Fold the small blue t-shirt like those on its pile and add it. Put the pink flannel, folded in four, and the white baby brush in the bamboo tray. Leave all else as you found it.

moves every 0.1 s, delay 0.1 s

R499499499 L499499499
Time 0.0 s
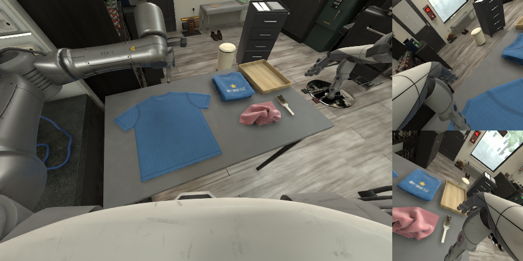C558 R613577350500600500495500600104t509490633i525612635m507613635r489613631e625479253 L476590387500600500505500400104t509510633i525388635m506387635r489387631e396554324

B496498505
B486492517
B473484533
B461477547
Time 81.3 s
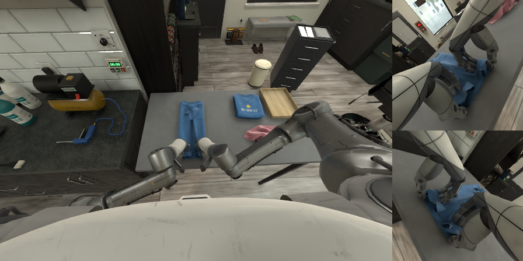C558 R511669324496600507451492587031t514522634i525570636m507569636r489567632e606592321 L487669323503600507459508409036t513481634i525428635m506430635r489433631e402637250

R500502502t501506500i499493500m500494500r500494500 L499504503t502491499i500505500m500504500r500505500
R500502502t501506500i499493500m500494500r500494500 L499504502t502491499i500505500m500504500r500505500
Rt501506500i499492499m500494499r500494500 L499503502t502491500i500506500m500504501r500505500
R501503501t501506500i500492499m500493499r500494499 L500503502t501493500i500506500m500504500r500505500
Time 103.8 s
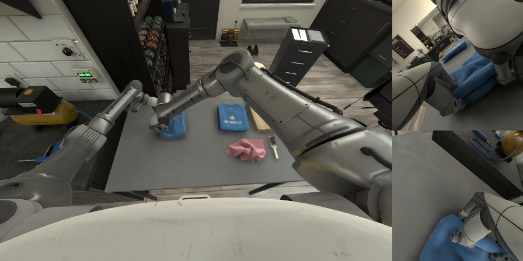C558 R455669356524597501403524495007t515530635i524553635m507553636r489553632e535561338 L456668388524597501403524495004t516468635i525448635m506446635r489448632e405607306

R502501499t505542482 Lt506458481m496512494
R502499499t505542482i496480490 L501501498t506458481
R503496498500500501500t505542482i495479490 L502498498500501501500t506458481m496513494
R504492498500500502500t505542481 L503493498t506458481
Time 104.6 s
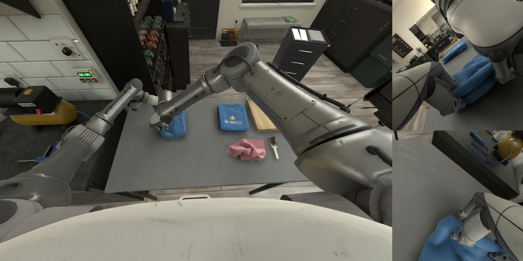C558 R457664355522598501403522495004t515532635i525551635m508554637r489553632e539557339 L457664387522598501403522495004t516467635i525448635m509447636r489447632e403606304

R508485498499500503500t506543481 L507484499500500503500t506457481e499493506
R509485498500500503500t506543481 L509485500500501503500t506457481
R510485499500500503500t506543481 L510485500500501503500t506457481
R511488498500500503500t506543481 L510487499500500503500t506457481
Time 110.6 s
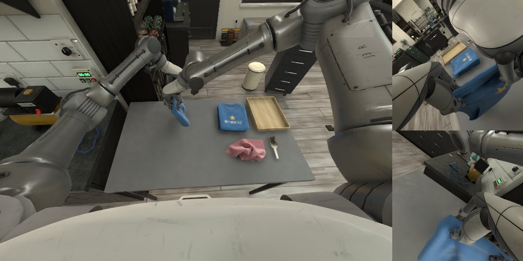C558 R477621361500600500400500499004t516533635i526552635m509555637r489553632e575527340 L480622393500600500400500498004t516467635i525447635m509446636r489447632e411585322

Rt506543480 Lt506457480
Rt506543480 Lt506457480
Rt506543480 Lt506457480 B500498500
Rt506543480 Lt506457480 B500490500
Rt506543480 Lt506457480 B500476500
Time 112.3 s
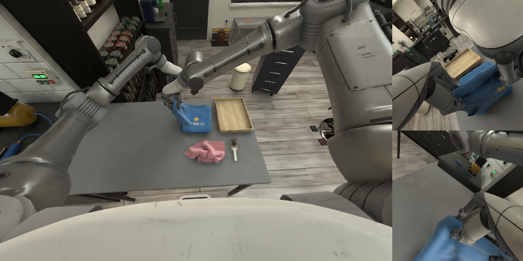C558 R476621360499600500400499499004t516533635i526552635m509555637r489553632e573527339 L479621393499600500400499498004t516467635i525447635m509446636r489447632e409585322

Rt506543480 Lt506457480
Rt506543480 Lt506457480
Rt506543480 Lt506457480
Rt506543480 L504498499t506457480
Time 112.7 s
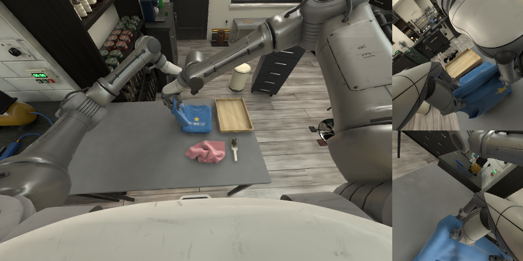C558 R477621361500600500400500499004t516533635i526552635m509555637r489553632e576527340 L480622393500600500400500498004t516467635i525447635m509446636r489447632e412585322

Rt506543480 Lt506457480
Rt506543480 Lt506457480
Rt506543480 Lt506457480
Rt506543480 Lt506457480
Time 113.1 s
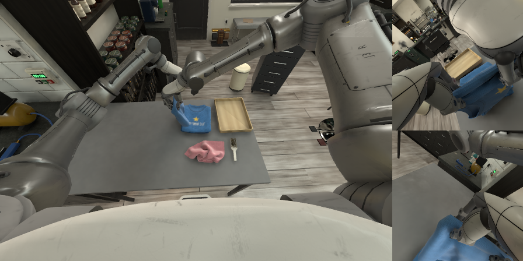C558 R477621360500600500400500499004t516533635i526552635m509555637r489553632e575527339 L480621393500600500400500498004t516467635i525447635m509446636r489447632e411585322

Rt506543480 Lt506457480
Rt506543480 Lt506457480
Rt506543480 Lt506457480
Rt506543480 Lt506457480
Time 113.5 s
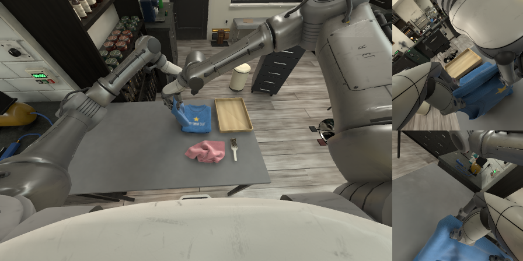C558 R477621360500600500400500499004t516533635i526552635m509555637r489553632e575527339 L480621393500600500400500498004t516467635i525447635m509446636r489447632e411585322

Rt506543480 Lt506457480
Rt506543480 Lt506457480
Rt506543480 Lt506457480
Rt506543480 Lt506457480
Rt506543480 Lt506457480 B500499500
Rt506543480 Lt506457480 B502490500
Rt506543480 Lt506457480 B505477500
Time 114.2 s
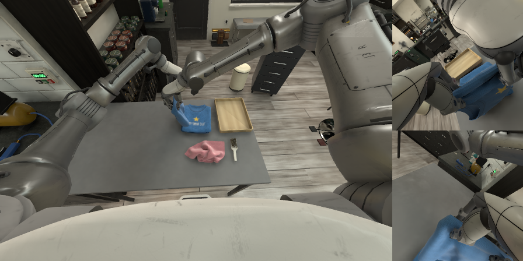C558 R477621361500600500400500499004t516533635i526552635m509555637r489553632e575527340 L480621393500600500400500498004t516467635i525447635m509446636r489447632e411585322

Rt506543480 Lt506457480 B507467500
Rt506543480 Lt506457480 B507467500
Rt506543480 Lt506457480 B505477500
Rt506543480 Lt506457480
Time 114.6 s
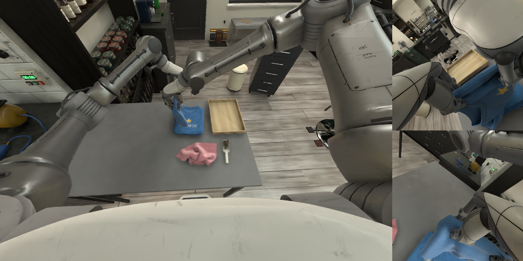C558 R477622361499600500400499499004t516533635i526552635m509555637r489553632e573527339 L480622393500600500400500498004t516467635i525447635m509446636r489447632e409585321

Rt506543480 Lt506457480
Rt506543480 Lt506457480
Rt506543480 Lt506457480
Rt506543480 Lt506457480
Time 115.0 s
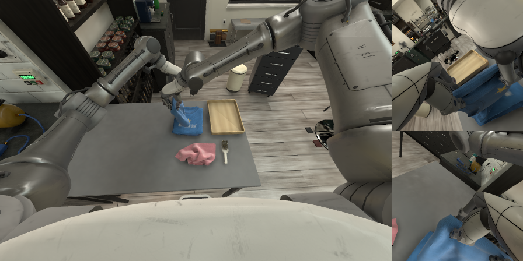C558 R477621360500600500400500498004t516533635i526552635m509555637r489553632e577527340 L480621393501600500400501498004t516467635i525447635m509446636r489447632e413585322

Rt506543480 Lt506457480
Rt506543480 Lt506457480
Rt506543480 Lt506457480
Rt506543480 Lt506457480
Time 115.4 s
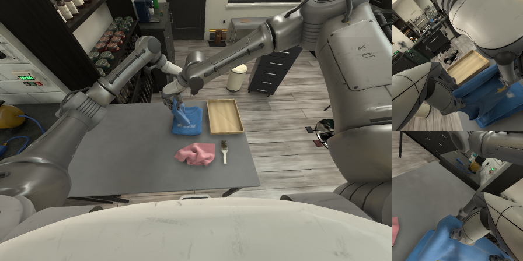C558 R477621360500600500400500499004t516533635i526552635m509555637r489553632e574527339 L480621393500600500400500498004t516467635i525447635m509446636r489447632e410585322

Rt506543480 Lt506457480
Rt506543480 Lt506457480
R502500498500500501500t506543480 L502499499500500501500t506457480
R502500498500500503500t506543480 L502500498500500503500t506457480
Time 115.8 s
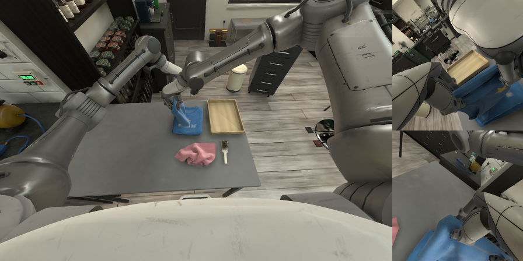C558 R477621361500600500400500499004t516533635i526552635m509555637r489553632e575527340 L480621393500600500400500498004t516467635i525447635m509446636r489447632e411585322

R503500497500500506500t506543480 L502500498500500505500t506457480
R504501496500500509500t506543480 L503500498500500508500t506457480
R505502496499500512500t506543480 L504501497499500510500t506457480
R505503496499500514500t506543480 L504502497499500512500t506457480
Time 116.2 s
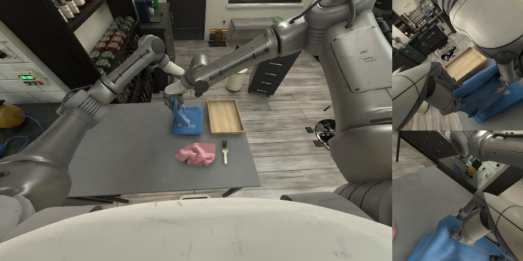C558 R478622360490600500400490499004t516533635i526552635m509555637r489553632e580530339 L480622393491600500400491498004t516467635i525447635m509447636r489447632e413584323

R506504496499500516500t506543480 L504502497500500513500t506457480
R505504495499500516500t506543480 L504502496500501514500t506457480
R505504495499500516500t506542480 L505502496499501514500t506457481
R504504495499500516500t506542480 L504503497499500514500t506457481
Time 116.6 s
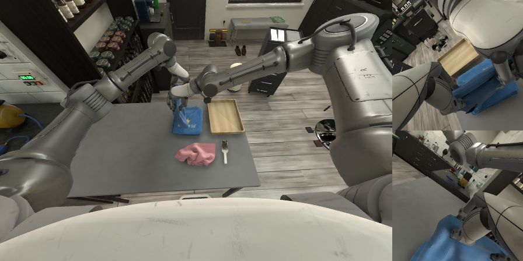C558 R478623359469595498405469499004t516534635i526553635m509555637r489553632e591542338 L481623392473596499404473499004t516467635i525447635m509447636r489448632e417580326

R504504495499500516500t506542480 L504503497499500514500t506457480
R504504495499500516500t506542481 L504502497500500514500t506457480
R504504495499500516500t506542481 L503502497500500513500t506457480
R504504496499500515500t506542481 L503503496499500512500t506457480
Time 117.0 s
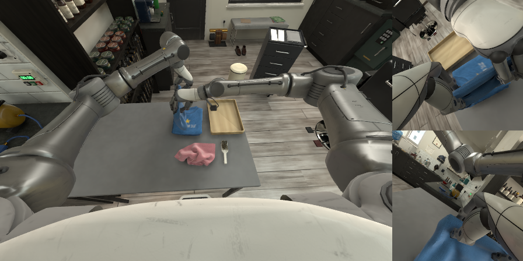C558 R479625358448585497415448499004t516534635i526553635m509556638r489553632e603567331 L482625391454589498411454499004t516467635i525448635m509447636r489448632e424577329

R503504496499500512500t506542481 L502502497499500510500t506457480
R501503497499500510500t505541481 L502501498500501508500t506457480
R500502497500500507500t505541481 L500500498500501506500t506457480
Rt505541481 Lt506457480
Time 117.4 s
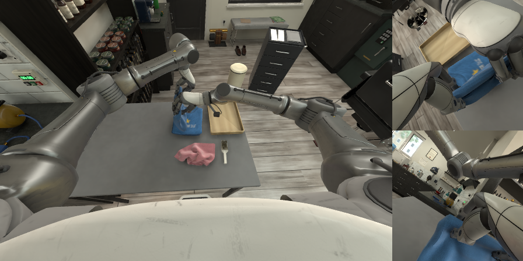C558 R480626358435576497424434500004t516535635i526553635m509556638r489553632e607589321 L482626390443582497418442500003t516467635i525448635m509447636r489448632e430575331

R499499498500500501500t505541481 Lt506457480
Rt505541481 Lt506457480
Rt505541481 Lt506457480
R499499498t505541481 Lt506457480
Rt505541481 L500499499t506457480
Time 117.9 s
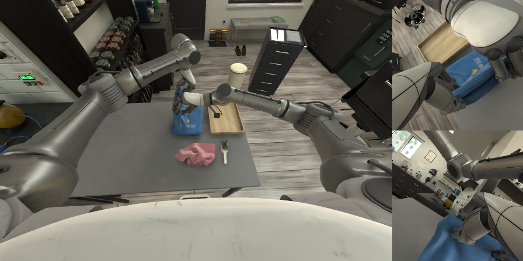C558 R480626358433574497426433500004t516535635i526553635m509556638r489553632e607593319 L482626390441581497419441500003t516467635i525448635m509447636r489448632e431574331

Rt505541481 Lt506457480
R497498498t505541481 L497498499t506457480
R494497498t505541481 L494497499t506457480
R490496498t505541481 L491496498t506457480
R486496497t505541481 L488495498t506457480
R483496497t505541481e487495510 L485494498t506457480
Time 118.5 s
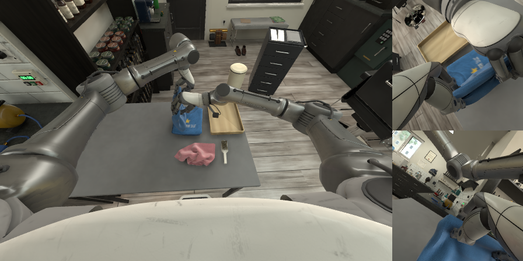C558 R478625358433574497426433500004t516535635i526553635m509556638r489553632e606592320 L480625390441581497419441500003t516467635i525448635m509447636r489448632e430574331

R482495497t505541481 L483495498t506457480
R481496497t505541481 L482497498t506457480
R480498497t505541481 L482498498t506457480
R479500497t505541481 L481499498t506457480
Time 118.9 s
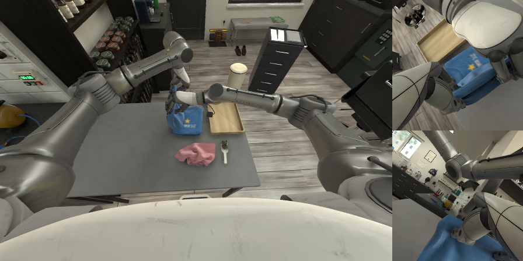C558 R471624357433574497426433500004t516535635i526553635m509556638r489553632e601589324 L474624390441581497419441500003t516467635i525448635m509447636r489448632e424574330

R478500497t505541481 L479499498t506457480
R478501497t505541481 L480500498t506457480
R479501497t505541481e481499508 L481501498t506457480
R483502497t505541481e484500506 L485502498t506457480
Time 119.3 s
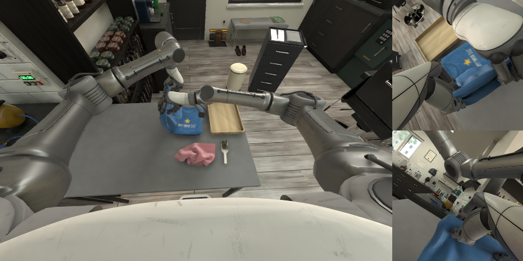C558 R463624357433574497426433500004t516535635i526553635m509556638r489553632e594588327 L466624389441581497419441500003t516467635i525448635m509447636r489448632e418575328

R488502497t505541481e487504502 L489502499t506457480
R493506498t505541481e490510498 L494506499t506457480
R497511498t505541481e492514496 L497510498t506457480
R498515498t505541481 L499513498t506457480
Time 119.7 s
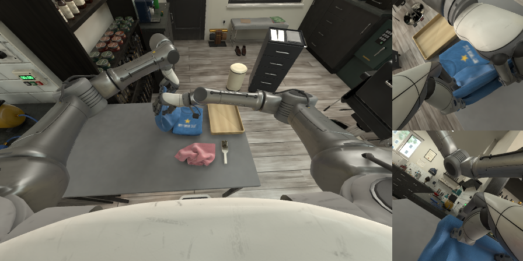C558 R457626357433575497425433500004t516535635i526553635m509556638r489553632e590588329 L461626389442581497419442500003t516467635i525448635m509447636r489448632e415576327

R498516498t505541481 L499514499t506457480
R499514498t505541481 L499513499t506457480
R500510498t505541481 L500510499t506457480
R500506498t505541481 L500505499t506457480
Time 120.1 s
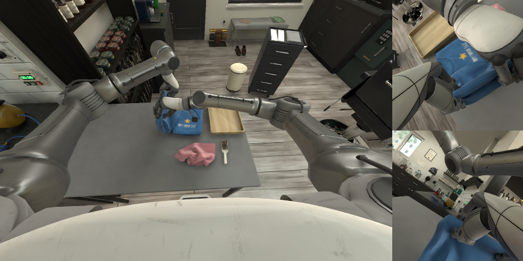C558 R456632356433574497426433500004t516535635i526553635m509556638r489553632e587594327 L460632389441581497419441500003t516467635i525448635m509447636r489448632e415579326

Rt505541481 Lt506457480
R500500498t505541481 Lt506457480
Rt505541481 Lt506457480
Rt505541481 Lt506457480
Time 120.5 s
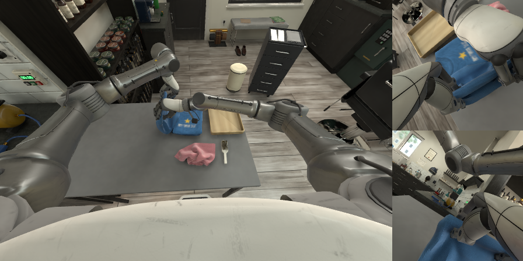C558 R456634357433574497426433500004t516535635i526553635m509556638r489553632e587596326 L460634389441581497419441500003t516467635i525448635m509447636r489448632e415579326

Rt505541481 Lt506457480
Rt505541481 Lt506457480
Rt505541481 Lt506457480
Rt505541481 Lt506457480
Rt505541481 Lt506457480
Rt505541481 Lt506457480
Rt505541481 Lt506457480
Rt505541481 Lt506457480
Rt505541481 Lt506457480
R499499498t505541481 L499498499t506457480
R497499498t505541481 L497498499t506457480
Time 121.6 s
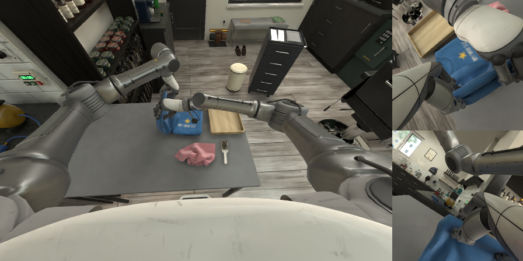C558 R456634357433574497426433500004t516535635i526553635m509556638r489553632e587596326 L460634389441581497419441500003t516467635i525448635m509447636r489448632e415579326

R494498498t505541481 L493498498t506457480
R491498497t505541481 L489498498t506457480
R488498497t505541481 L486497498t506457480
R486498497t505541481 L484497498t506457480
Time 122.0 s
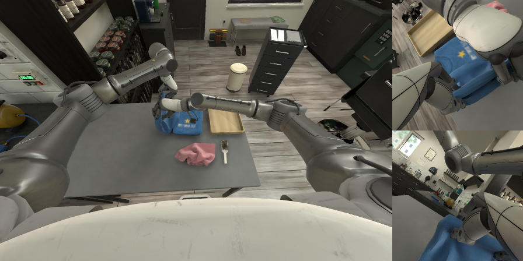C558 R454634356433574497426433500004t516535635i526553635m509556638r489553632e585596326 L457633389441581497419441500003t516467635i525448635m509447636r489448632e413579325

R486498498t505541481 L483497498t506457480
R486498498t505541481 L483497499t506457480
R487498497t505541481 L484497499t506457480
R488498497t505541481e487499503 L485497498t506457480
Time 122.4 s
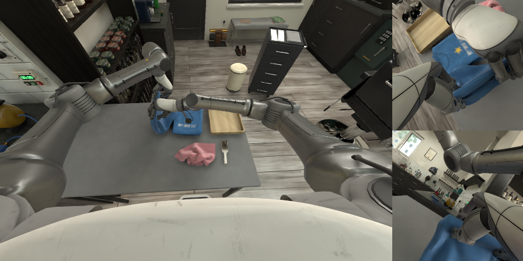C558 R449634356433574497426433500004t516535635i526553635m509556638r489553632e580595328 L451633389442581497419441500003t516467635i525448635m509447636r489448632e408579323

R490498497t505541481e489499503 L488498498t506457480
R493498498t505541481e491501501 L491498499t506457480
R496498498t505541481 L495498499t506457480
Rt505541481 Lt506457480
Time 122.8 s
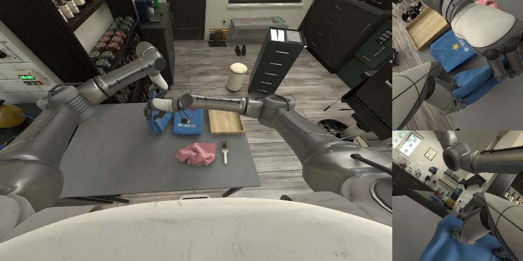C558 R444634356433575497425433500004t516535635i526553635m509556638r489553632e577594330 L446632388442581497419442500003t516467635i525448635m509447636r489448632e405578322

Rt505541481 Lt506457480
Rt505541481 Lt506457480
Rt505541481 Lt506457480
Rt505541481 Lt506457480
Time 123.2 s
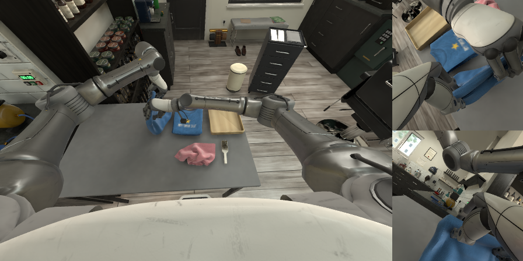C558 R444634356433574497426433500004t516535635i526553635m509556638r489553632e576593330 L445632388442581497419441500003t516467635i525448635m509447636r489448632e404578322

Rt505541481 Lt506457480
Rt505541481 Lt506457480
Rt505541481 Lt506457480
R500497498t505541481 L500497499t506457480
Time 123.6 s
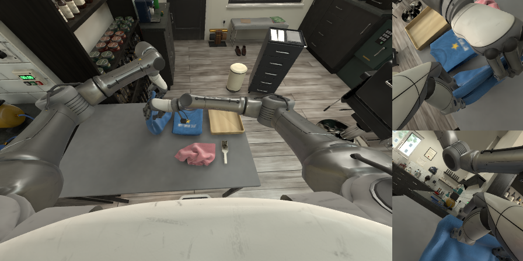C558 R444634356433574497425433500004t516535635i526553635m509556638r489553632e576593330 L445632388441581497419441500003t516467635i525448635m509447636r489448632e404578322

R500494498500500499500t505541481 L500494499500500499500t506457480
R500489498500500498500t505541481 L500490499500500498500t506457480
R500483498500500497500t505541481 L501485499500500497500t506457480
R500479498500500496500t505541481 L501480499500500496500t506457480
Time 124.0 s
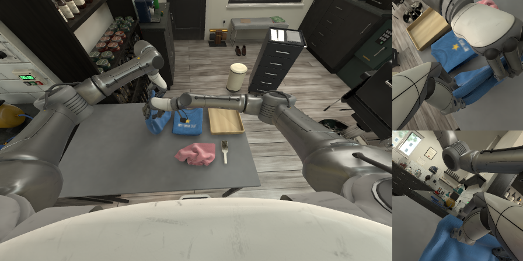C558 R444632356434575497425434500004t516535635i526553635m509556638r489553632e576589332 L445631388442582497418442500003t516467635i525448635m509447636r489448632e404578321

R500476498500500495500t505542481 L501477499500500495500t506457480e496488502
R500474498500500494500t505542481 L501476499500500495500t506457480
R500475497500500495500t505542481 L501477499500500495500t506457480
R500478497500500496500t506542481 L501480499500500495500t506457480
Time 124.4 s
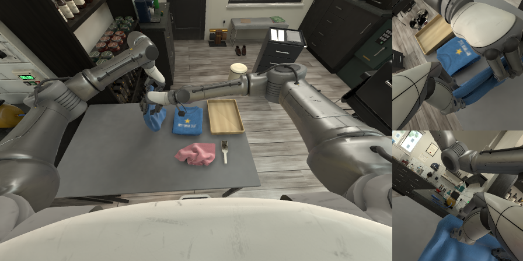C558 R444623356440580497420440500004t516535635i526553635m509556638r489553632e573566340 L445622388448585497415448499003t516467635i525448635m509447636r489448632e401573321

R501484497500500496500t506542481 L501484499500500496500t506457480
R501488498t506542480 L501488499t506457480
Rt506542480 L501494499500500499500t506457480
Rt506542480 Lt506457480
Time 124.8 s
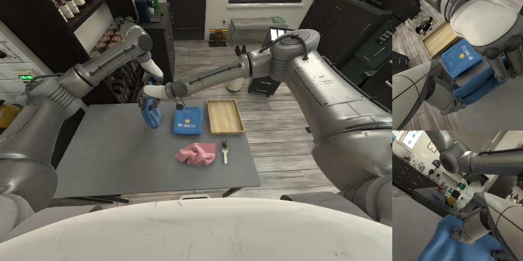C558 R444616356444583498417444500004t516535635i526553635m509556638r489553632e570550342 L445616388453588498412453499003t516467635i525448635m509447636r489448632e399571321

R501499498t506542480 Lt506457480
Rt506542480 Lt506457480
Rt506542480 Lt506457480
Rt506542480 Lt506457480 B500507500
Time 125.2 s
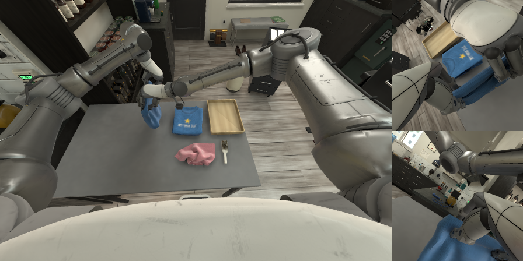C558 R444616356444583497417444500004t516535635i526553635m509556638r489553632e570550342 L445616388453588498412453499003t516467635i525448635m509447636r489448632e399571321

Rt506542480 Lt506457480 B500517500
Rt506542480 Lt506457480 B500529499
Rt506542480 Lt506457480 B500540499
Rt506542480 Lt506457480 B500549500
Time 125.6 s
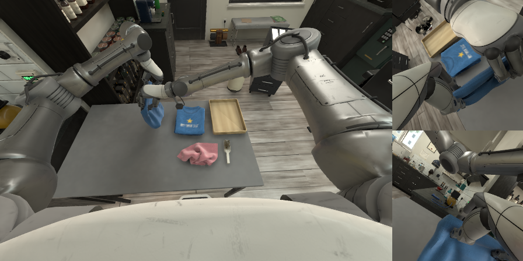C558 R443616356443582497418443500004t516535635i526553635m509556638r489553632e568550342 L445616388453588498412453499003t516467635i525448635m509447636r489448632e397571321

R497499497500500499500t506542480 Lt506457480 B500556500
Rt506542480 Lt506457480 B500561500
Rt506542480 Lt506457480 B500564499
Rt506542480 Lt506457480 B500564499
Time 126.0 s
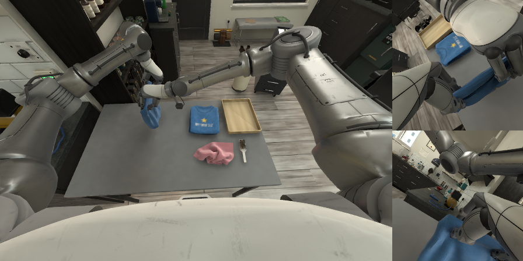C558 R444616356444583497417444500004t516535635i526553635m509556638r489553632e569549342 L445616388453588497412453499003t516467635i525448635m509447636r489448632e399571321

Rt506542480 Lt506457480 B500562500
Rt506542480 Lt506457480 B500557500
Rt506542480 Lt506457480 B500551500
Rt506542480 Lt506457480 B500542500
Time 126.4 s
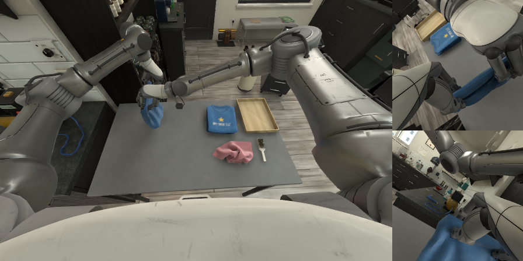C558 R444616356444583497417444500004t516535635i526553635m509556638r489553632e571549342 L446616388453588498411453499003t516467635i525448635m509447636r489448632e400571321

Rt506542480 Lt506457480 B500531500
Rt506542480 Lt506457480 B500519500
Rt506542480 Lt506457480
Rt506542480 Lt506457480
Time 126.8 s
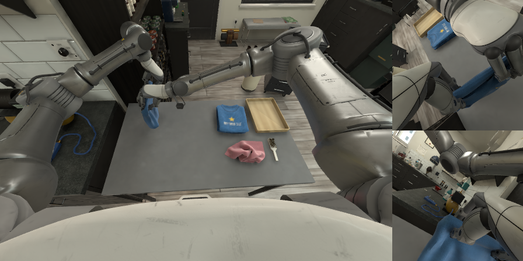C558 R445616356445583497417445500004t516535635i526553635m509556638r489553632e572549342 L446616388454589498411454499003t516467635i525448635m509447636r489448632e401571321

Rt506542480 Lt506457480
Rt506542480 Lt506457480
Rt506542480 Lt506457480
Rt506542480 Lt506457480
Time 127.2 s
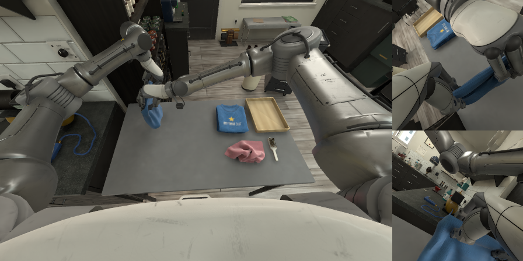C558 R444616356444583497417444500004t516535635i526553635m509556638r489553632e569549342 L445616388453588498412453499003t516467635i525448635m509447636r489448632e398571321

R500499498t506542480 Lt506457480
Rt506542480 Lt506457480
Rt506542480 Lt506457480
Rt506542480 Lt506457480
